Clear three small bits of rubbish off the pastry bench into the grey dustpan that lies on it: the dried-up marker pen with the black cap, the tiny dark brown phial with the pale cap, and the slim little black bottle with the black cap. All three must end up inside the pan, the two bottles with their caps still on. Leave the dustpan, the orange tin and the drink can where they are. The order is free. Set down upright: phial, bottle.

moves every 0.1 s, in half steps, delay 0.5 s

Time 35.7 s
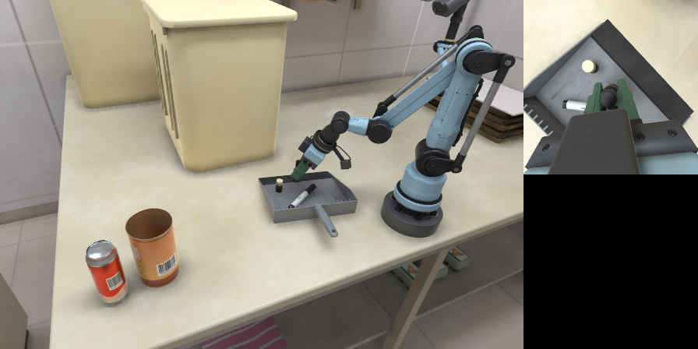C535 R530652464456588517537500593021

hold
hold
hold
R498502500
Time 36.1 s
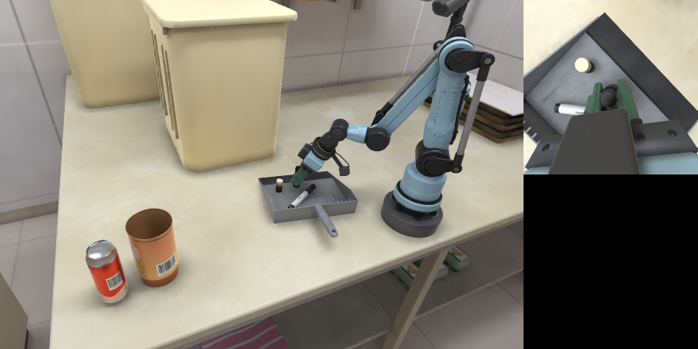C535 R530656464456588518537500593021

R498506500
R498508500
R500510498
R500510498
R500508498
hold
R500502500
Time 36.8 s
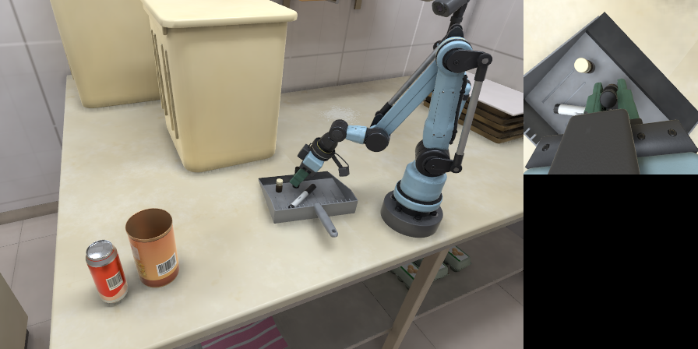C535 R530657464457588518537500593021

hold
hold
hold
R500502500
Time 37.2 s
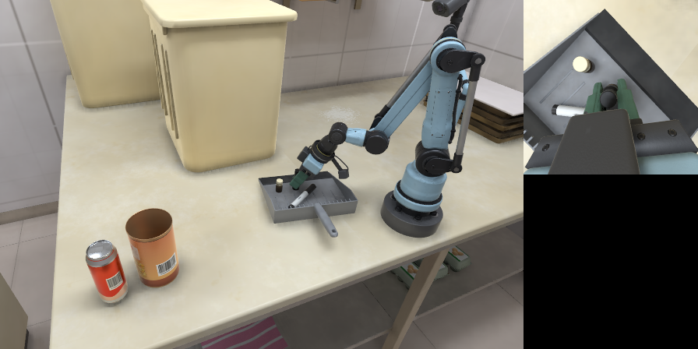C535 R530659464456588518537500593021

hold
hold
R500502500500500500521
hold
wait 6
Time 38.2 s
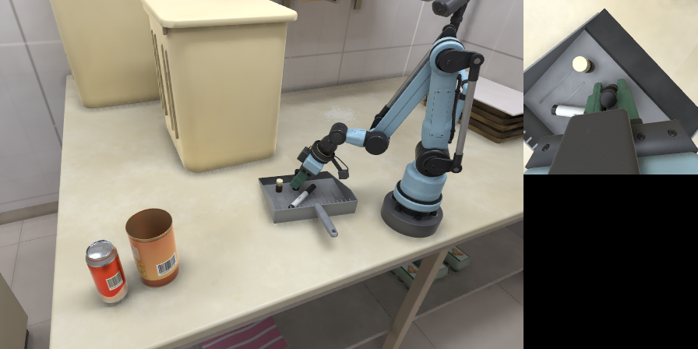C535 R530659464456588518537500593025

R500496500
R500490500
R502480498
R504468498
R506454494
R507442493
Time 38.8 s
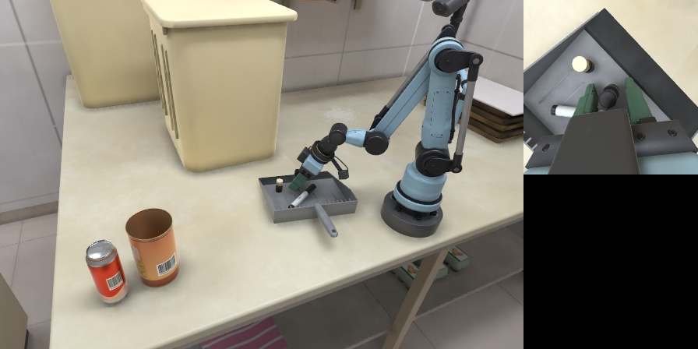C535 R530659464456588518537500593042

R508430495498500498500
R510424499498500496505
R512420499496500494500
R512420499497500490517
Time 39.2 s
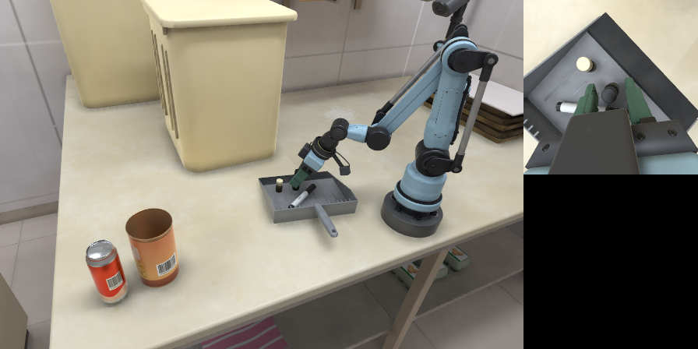C535 R530655463457588518537500593042

R512420499493500485500
R512422499493500481511
R512430497491500481500
R512436497493500481512
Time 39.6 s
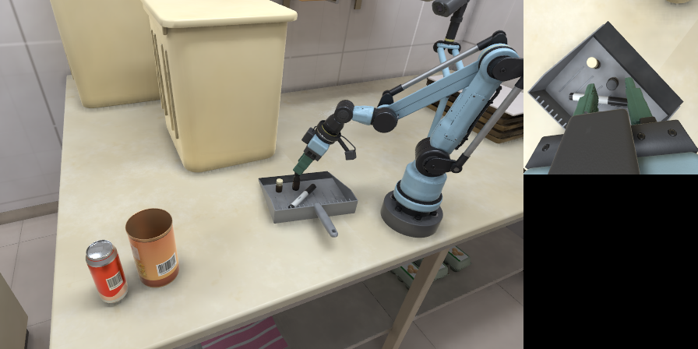C535 R532641463458589517537500593042

R512448497493500483500
R510458495495500486511
R506472494
R504484496498500494500
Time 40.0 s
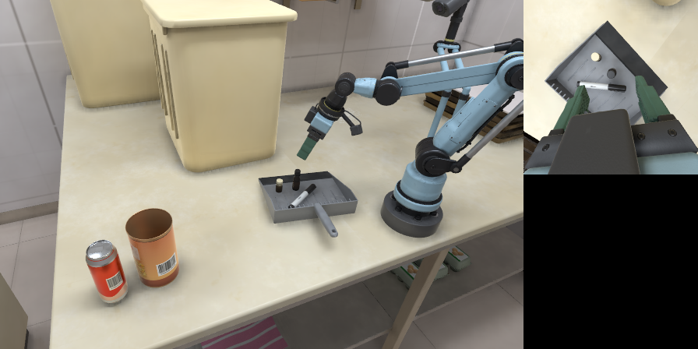C535 R535626462468594513537500593070

hold
R500498500
hold
hold
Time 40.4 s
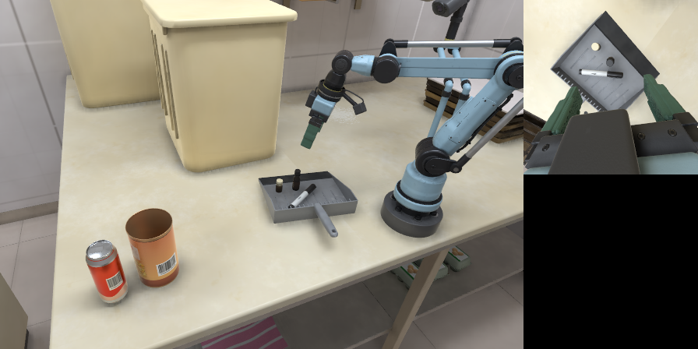C535 R537616461478597509537500593094

hold
hold
hold
hold
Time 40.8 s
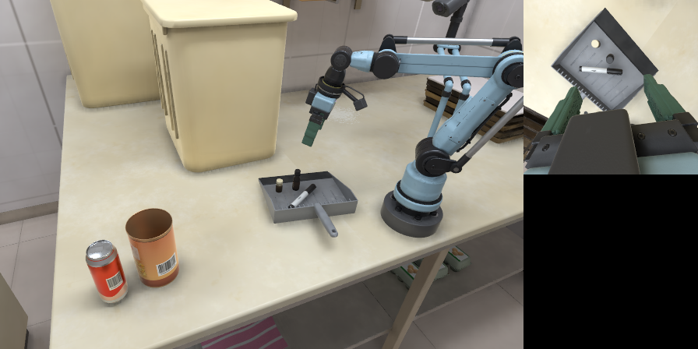C535 R537615461480598509537500593094

hold
hold
hold
hold
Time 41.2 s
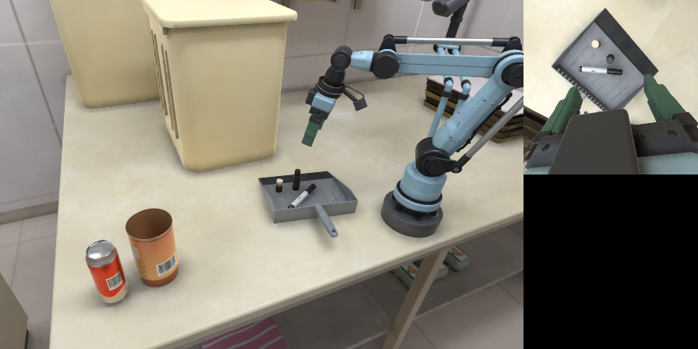C535 R537615461480598509537500593094

hold
hold
hold
hold
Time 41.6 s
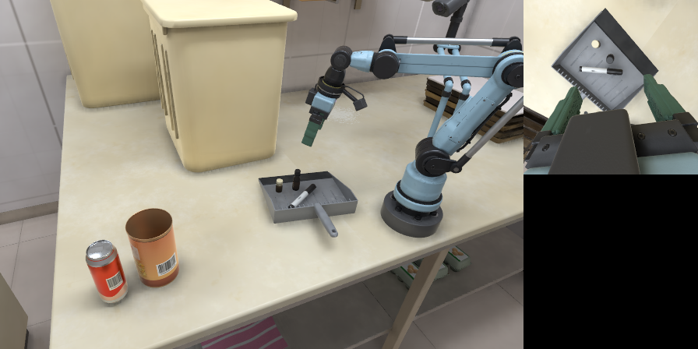C535 R537615461480598509537500593094

done
